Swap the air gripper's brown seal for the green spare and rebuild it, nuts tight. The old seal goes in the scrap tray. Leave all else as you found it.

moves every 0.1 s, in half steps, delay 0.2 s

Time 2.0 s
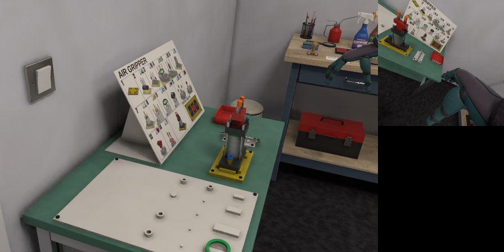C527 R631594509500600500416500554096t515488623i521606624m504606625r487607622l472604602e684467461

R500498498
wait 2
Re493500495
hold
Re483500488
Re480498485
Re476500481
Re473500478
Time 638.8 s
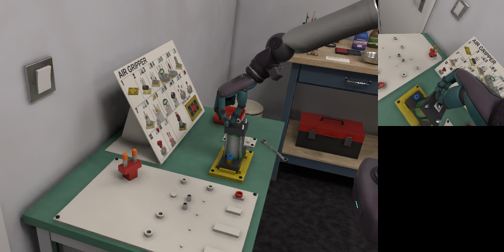C527 R536613473501600499400501508001t515539624i524555626m506554625r491541557l479541552e633516442

R502498500500556500500
R500498502500556500500r500502499
R500498502502556500500
R500498502502556500500
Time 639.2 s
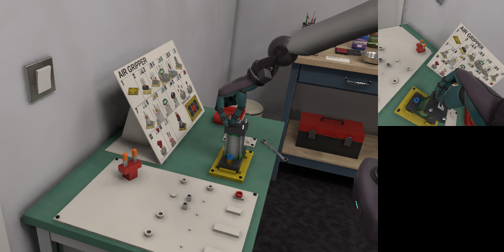C527 R537613473501600499407501538000t515539624i524555626m506554624r490541556l478542551e633516437

R500498502502556500500
R500498502502558502500
R499498504502560502500
R499498504502564500500
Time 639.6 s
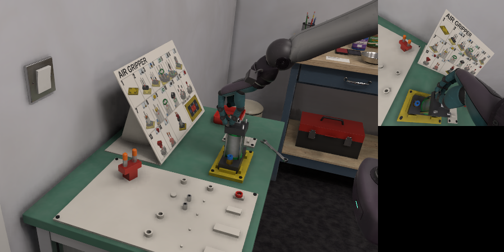C527 R537613473501600499423501564000t515539624i524555626m506554624r490543556l478542551e631516435

R499498504500566500500t502510497i499495498m500498499
R500498502500552500500t501504499i499498499m500499500
R502498502500532500500t500499500i500501500m500501500
Rt500498500i500503500m500503500
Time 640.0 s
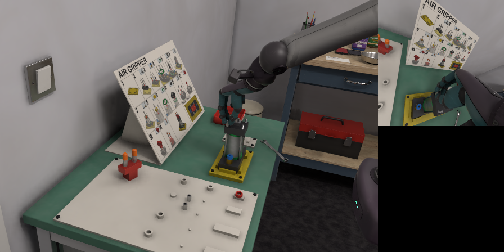C527 R536613473500600499448501586001t515538624i524554625m506554624r490543556l478542551e627516434

Rt500496500i500505500m500505500
Rt501496499i500507500m500506500r500499504l500499503
R502500500500502500500i500505500r500499503
Rm500503501r500498507l501498506
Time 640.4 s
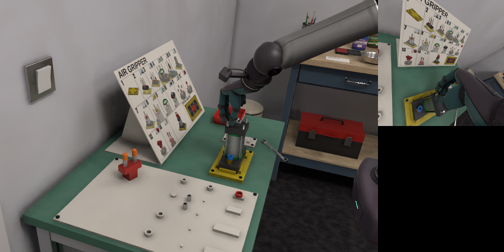C527 R536613473500600499457501590009t514534625i524558625m506558625r490543556l478542551e626516434

Rt500500501r500499504
Rl500500503
Rr500500502l500500502
Rr500500502l500500502
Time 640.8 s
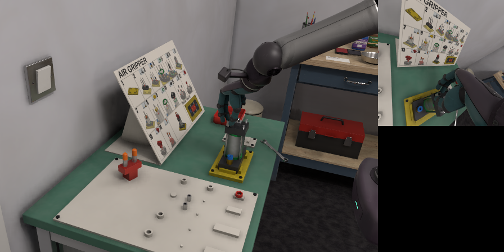C527 R536613473500600499457500590015t515532624i524562625m506562625r490541562l479539557e626516434

Ri499499500r500500502l501499502
Rr500500502
hold
R502498502500498500500
R502490502500486500500r500499501
R504482502500468500500
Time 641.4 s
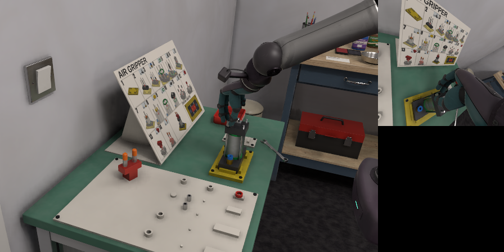C527 R536613473500600499457501590014t515532625i523561625m506562626r490541565l479539559e626516434

R504478502500450500500
R506480501500434500500
R504480501500424500500
R504484502500420502500e535496513
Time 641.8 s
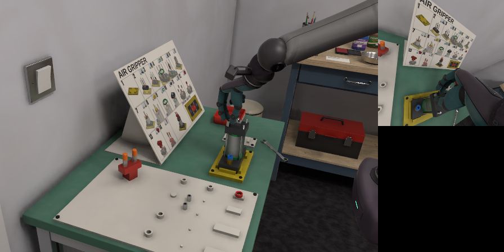C527 R536610473501600499438501578014t515532625i523561625m506562626r490540566l479539559e631516434

R501488504502422502500
R501492504502424502500
R501494504502426502500
R499496504502426502500
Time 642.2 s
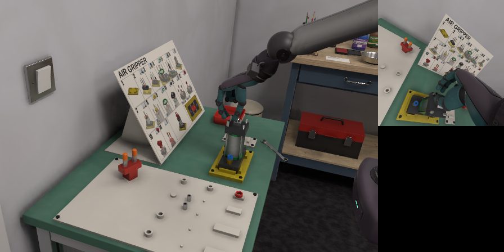C527 R537609473502600499411502546014t515532625i523561625m506562626r490540566l479539559e635515436

R500498502500422502500
R500498502499418504500
R500496502498404504500
R500496502498386504500
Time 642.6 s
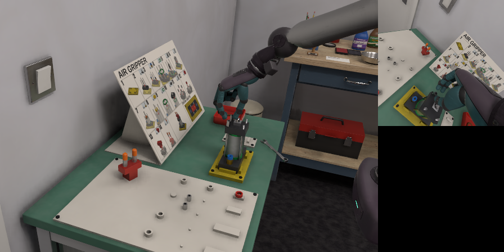C527 R537609473502600500400502506014t515532625i523561625m506562626r490540566l479539559e634516441

R498496502498370502500
R500498502498358502500e449548631
R502498502498352502500
R504500502498350502500
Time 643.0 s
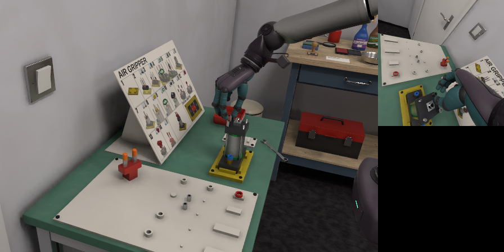C527 R536608473501600500417501444014t515532625i523561625m506562626r490540566l479539559e628520456

R504504502498348500500
R502514502500348500500
R502522502500360498500
R502528502500378498500
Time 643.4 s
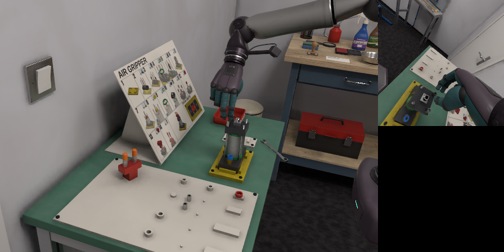C527 R536609473499600500486500401014t515532625i523561625m506562626r490540566l479539559e616531474

R502524500501412496500
R502516500500448498500t500502500i500499500m500498500
Rt500507500i500495500m500494500
hold
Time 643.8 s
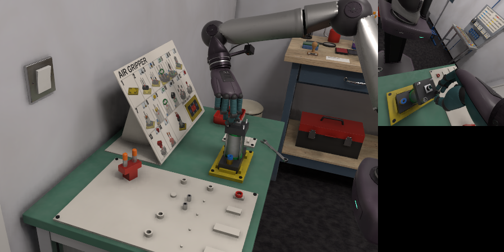C527 R536612473500600499539500408014t515533625i523561625m506561626r490540566l479539559e605540479

Rt500507500i500499500m500494500
Rt500505499i500499499m500499499
R502500500502528498500t500505498i500496499m500497499r500500499
R502500500502572498500t501508496i499493498m500496497r500500497l500500498
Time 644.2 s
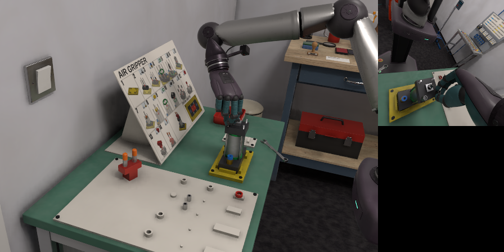C527 R536613473500600499543500410004t515539625i524559626m506556626r490540566l479539559e604541480

R504500501500612500500t501507497
R504500501500636500500t501508497i499493498m500495498r500500497l501500497
R504498501500646502500m500496499r500500497
R502498500500650502500t501510497r500500497l501501497
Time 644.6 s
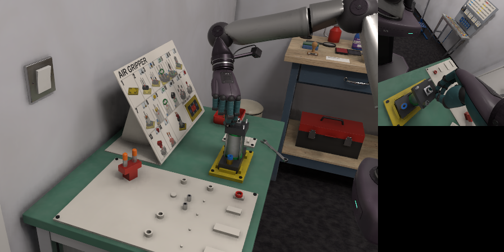C527 R536613473501600500496500400002t515539624i524558626m506555625r490540563l479539557e613534477

R502498500500646502500t502511497i498494498r500500497
R502500500500640502500t502511497i498495498r500500497l500500498
R502500500500626502500t502511497m500499499l500500498
R504500501500612502500t502512496m500498499r500501498l500500498
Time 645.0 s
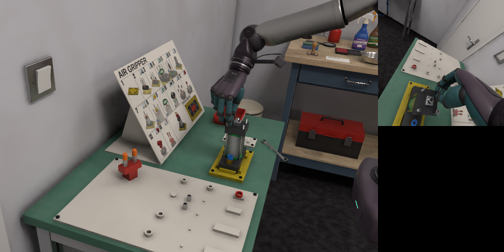C527 R536613473501600500425501434002t515539625i524556625m507554625r490540560l479540554e626522463

R502498500502594502500i499494498l500501498
R502498500502580502500t504513496m499497499r499501498
R500498500502568500500t505512496i498493498r499501499l500501499
R500498498502562500500l500501499
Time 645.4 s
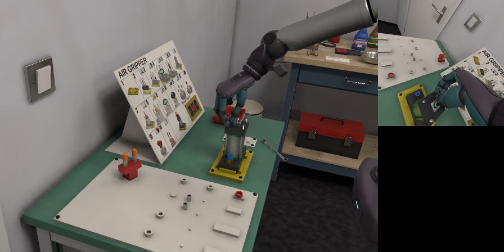C527 R537613473501600500401501484000t513540624i525557625m506553624r490541558l479540552e632517448

R498498498502558500500
R500498498502556500500t506510497i498492497m500498499r500501499l500501499
R500500498500556500500
R500500500500556500500
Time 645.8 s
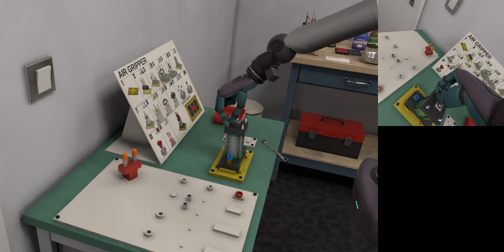C527 R537613473501600500402501518000t512541624i524557626m506551624r490541557l478541551e633516440

R498500500500556502500t508511496m500500499r500501499
R498500500502556500500
R498498500502556500500
R498498500502556500500
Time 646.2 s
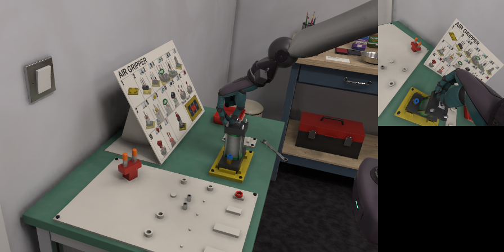C527 R537613473501600499412501547000t512541624i524557625m506550623r490542556l478542551e633516436

R498498502502556500500
R498498502502556500500
R498498502502560500500
R500498502502566500500t508510497
